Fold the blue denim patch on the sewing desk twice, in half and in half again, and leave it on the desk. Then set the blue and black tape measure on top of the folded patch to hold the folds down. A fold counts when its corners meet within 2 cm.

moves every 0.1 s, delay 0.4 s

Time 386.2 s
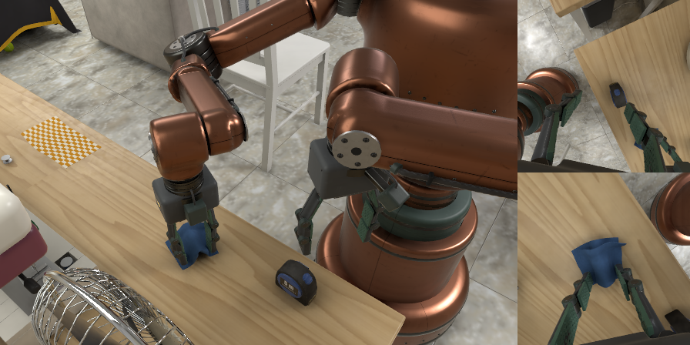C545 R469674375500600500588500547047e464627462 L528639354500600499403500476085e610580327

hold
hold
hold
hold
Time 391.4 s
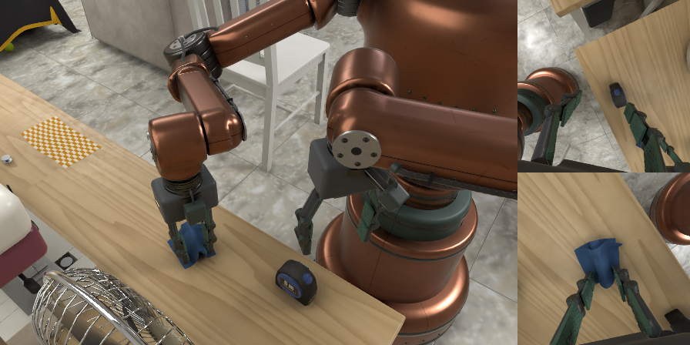C545 R468674375500600499588500547037e464627463 L528639354500600499403500476085e610580327

hold
hold
hold
hold
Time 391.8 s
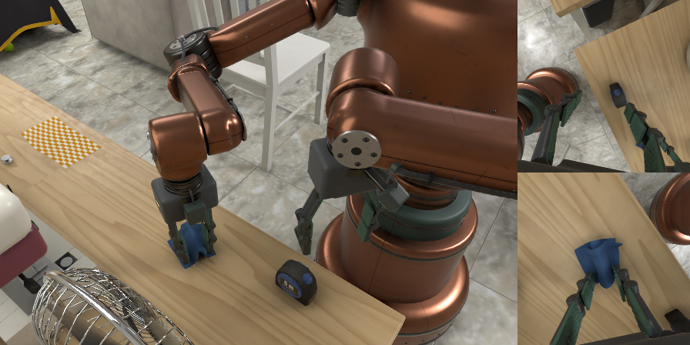C545 R468674375500600499588500547037e464627463 L528639354500600499403500476085e610580327

hold
hold
hold
hold
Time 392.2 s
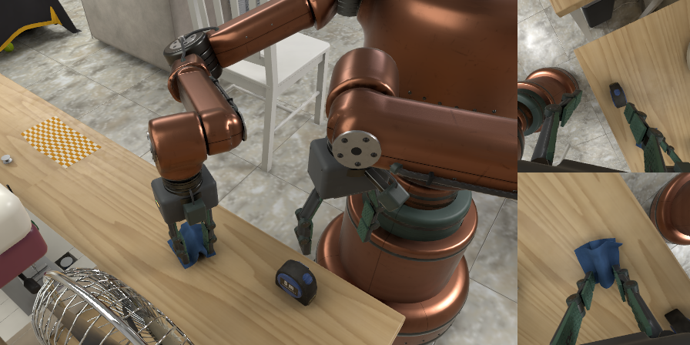C545 R468674375500600499588500547037e464627463 L528639354500600499403500476085e610580327

hold
hold
hold
hold
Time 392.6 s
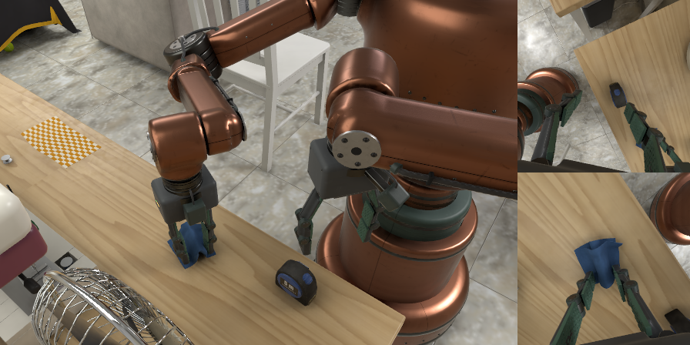C545 R468674375500600499588500547037e464627463 L528639354500600499403500476085e610580327

hold
hold
hold
hold
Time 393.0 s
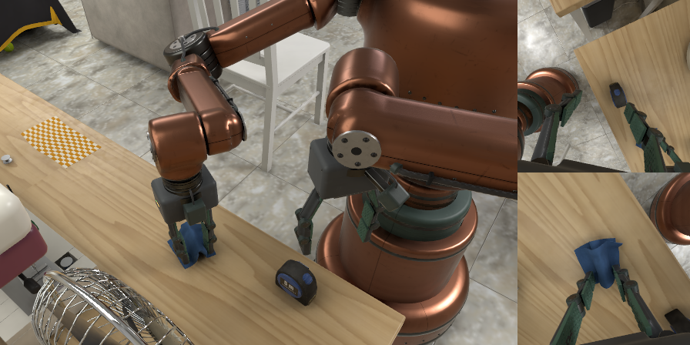C545 R468674375500600499588500547037e464627463 L528639354500600499403500476085e610580327

hold
hold
hold
hold
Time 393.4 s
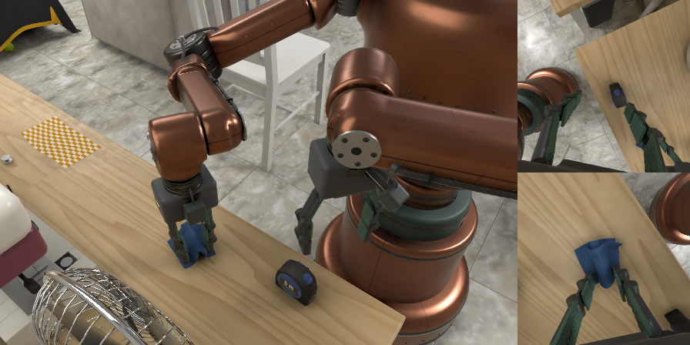C545 R468674375500600499588500547037e464627463 L528639354500600499403500476085e610580327

hold
hold
hold
hold
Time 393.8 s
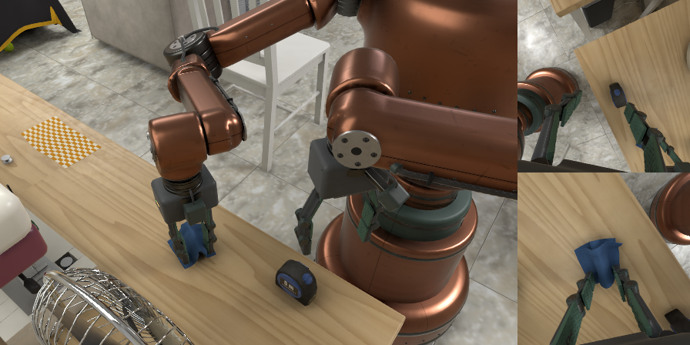C545 R468674375500600499588500547037e464627463 L528639354500600499403500476085e610580327

hold
hold
hold
hold
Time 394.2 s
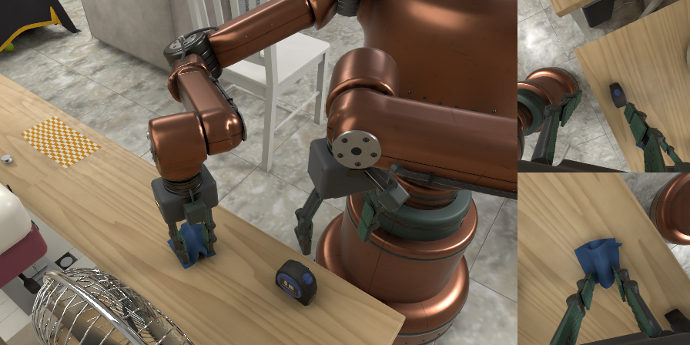C545 R468674375500600499588500547037e464627463 L528639354500600499403500476085e610580327

hold
hold
hold
hold
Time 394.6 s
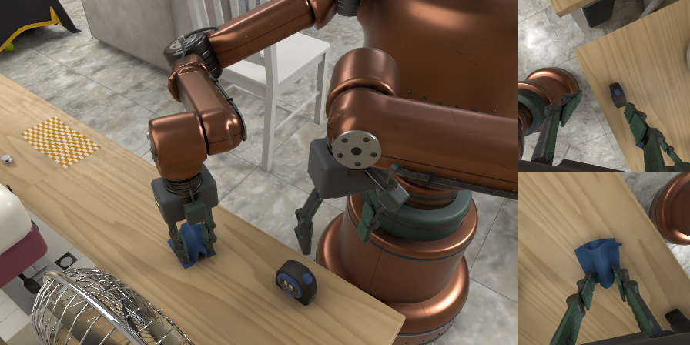C545 R468674375500600499588500547037e464627463 L528639354500600499403500476085e610580327

hold
hold
hold
hold
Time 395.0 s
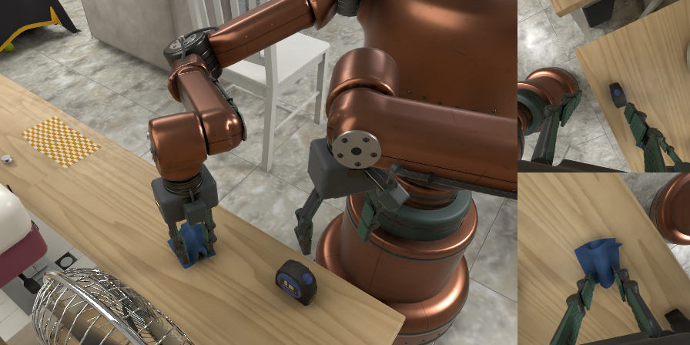C545 R468674375500600499588500547037e464627463 L528639354500600499403500476085e610580327

hold
hold
R500502501501500500495
hold
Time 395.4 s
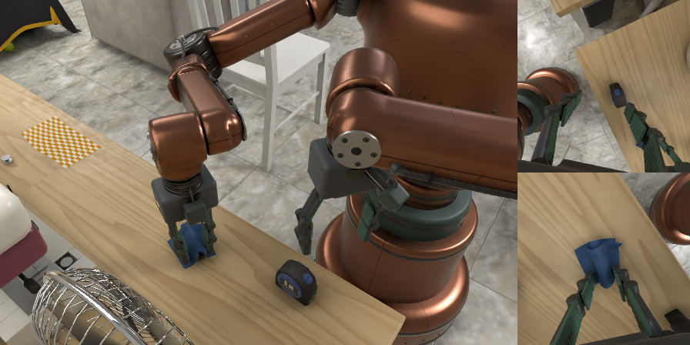C545 R468674375500600499588500547037e464627463 L528639354500600499403500476085e610580327

R501501501
hold
hold
hold
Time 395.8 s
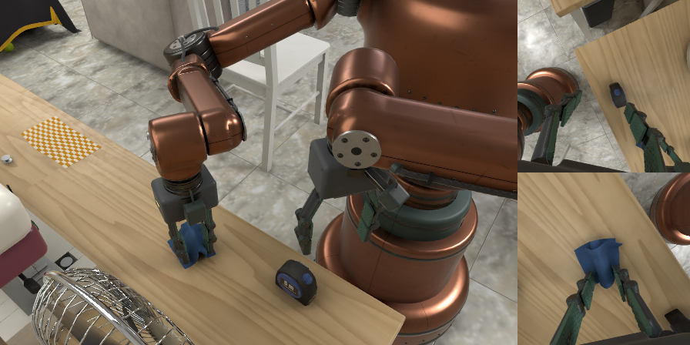C545 R468674375500600500588500547031e464627462 L528639354500600499403500476085e610580327

hold
hold
hold
hold
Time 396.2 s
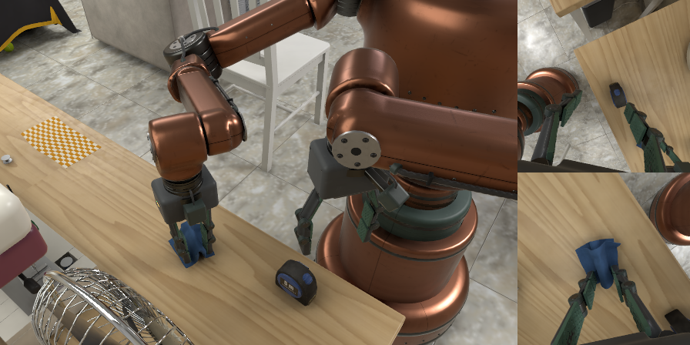C545 R468674375500600500588500547032e464627462 L528639354500600499403500476085e610580327

hold
hold
hold
hold
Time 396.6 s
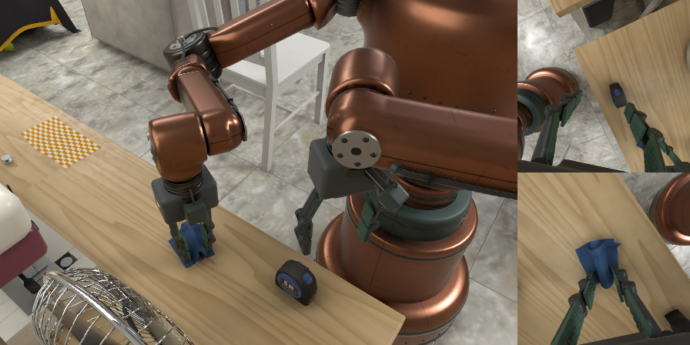C545 R468674375500600500588500547032e464627462 L528639354500600499403500476085e610580327

hold
hold
hold
hold
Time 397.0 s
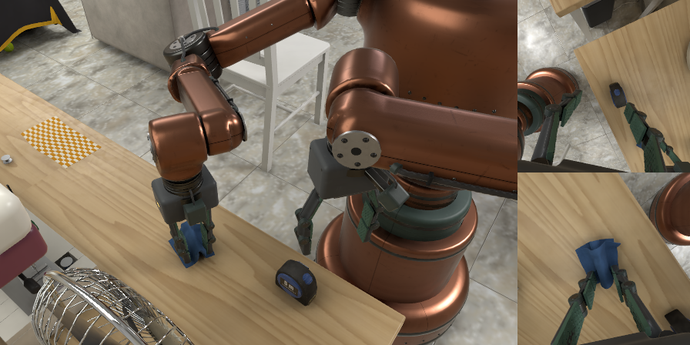C545 R468674375500600500588500547032e464627462 L528639354500600499403500476085e610580327

hold
hold
hold
hold
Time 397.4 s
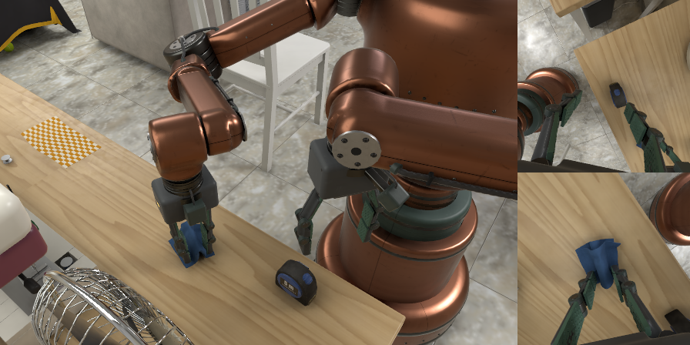C545 R468674375500600500588500547032e464627462 L528639354500600499403500476085e610580327

hold
hold
hold
hold
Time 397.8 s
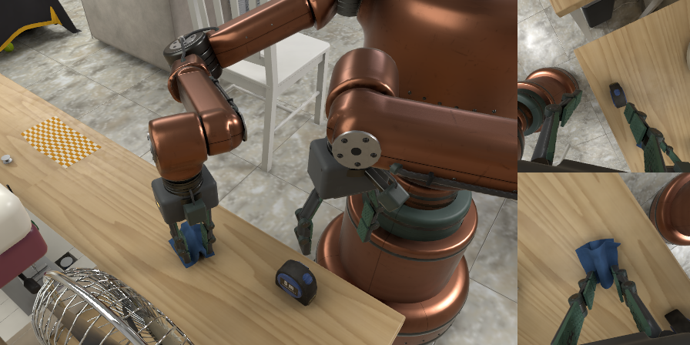C545 R468674375500600500588500547032e464627462 L528639354500600499403500476085e610580327

hold
hold
hold
hold
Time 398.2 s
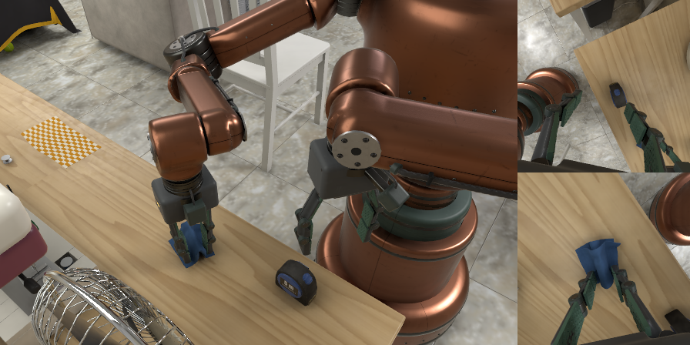C545 R468674375500600500588500547032e464627462 L528639354500600499403500476085e610580327

hold
hold
hold
hold
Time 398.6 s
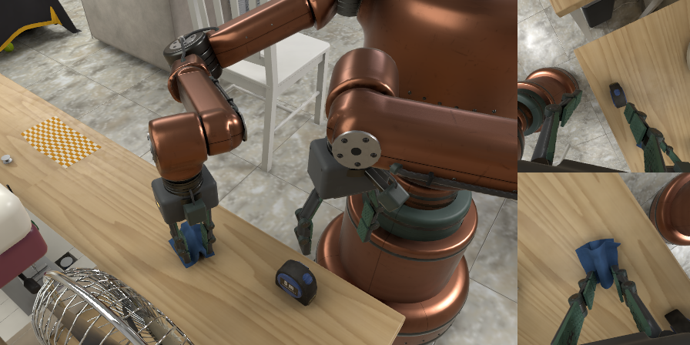C545 R468674375500600500588500547032e464627462 L528639354500600499403500476085e610580327

hold
hold
hold
hold
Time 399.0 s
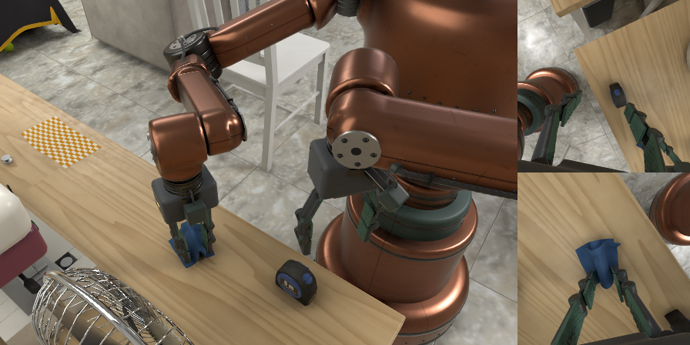C545 R468674375500600500588500547032e464627462 L528639354500600499403500476085e610580327

hold
hold
hold
hold
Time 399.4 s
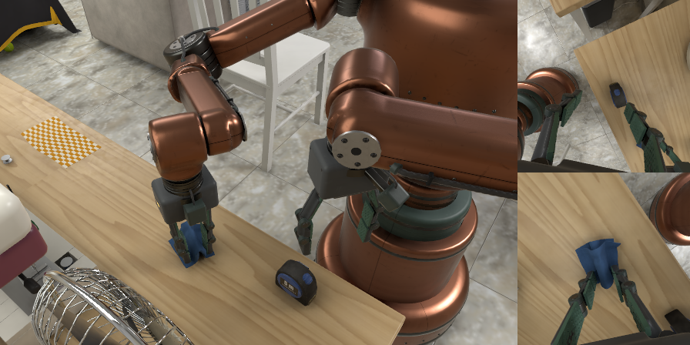C545 R468674375500600500588500547032e464627462 L528639354500600499403500476085e610580327

hold
hold
hold
hold
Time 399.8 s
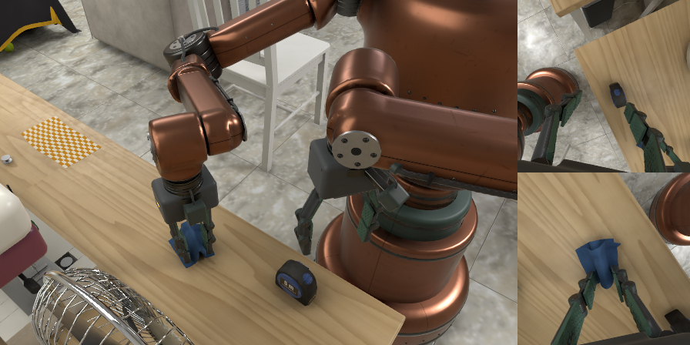C545 R468674375500600500588500547032e464627462 L528639354500600499403500476085e610580327

hold
hold
hold
hold
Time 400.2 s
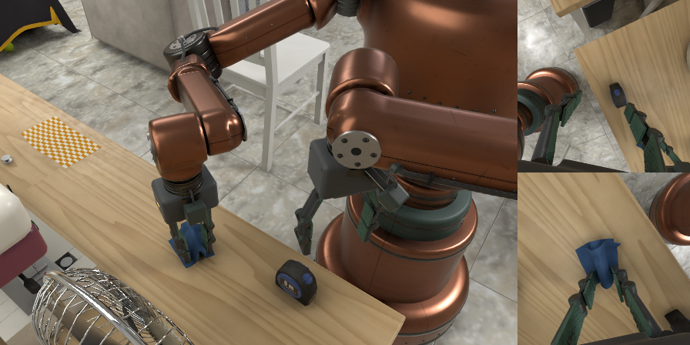C545 R468674375500600500588500547032e464627462 L528639354500600499403500476085e610580327

R500501500500500500495
hold
hold
hold
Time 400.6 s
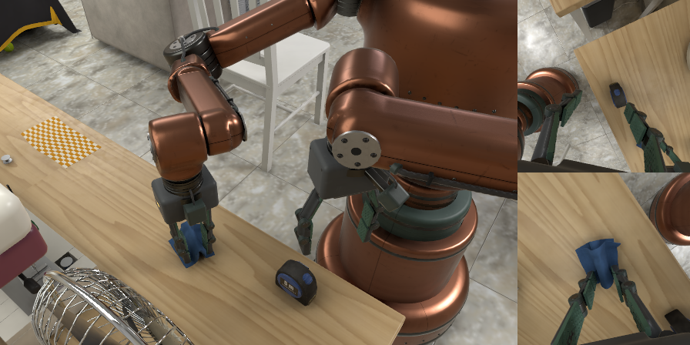C545 R468674375500600500588500547032e464627462 L528639354500600499403500476085e610580327

hold
hold
R501501501
hold
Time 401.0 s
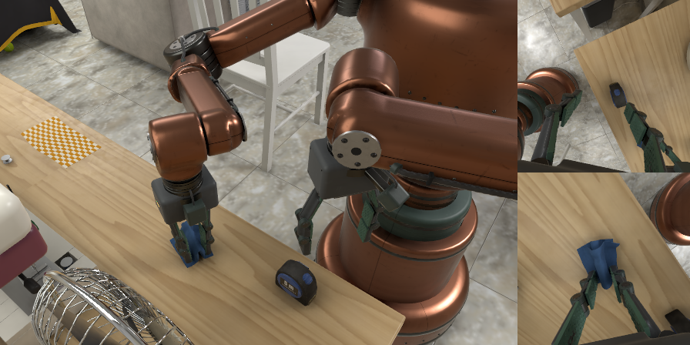C545 R468674375500600500588500547027e464627462 L528639354500600499403500476085e610580327

hold
hold
hold
hold
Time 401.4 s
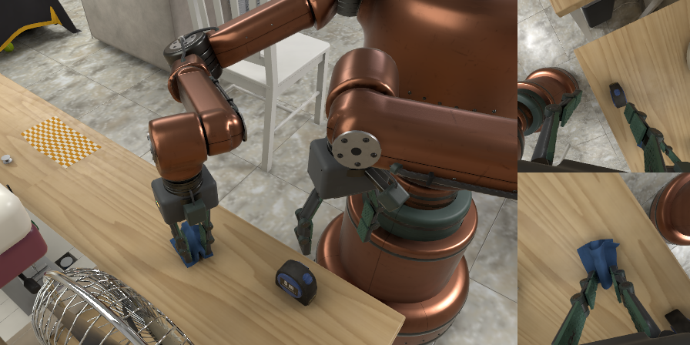C545 R468674375500600500588500547027e464627462 L528639354500600499403500476085e610580327

hold
hold
hold
hold
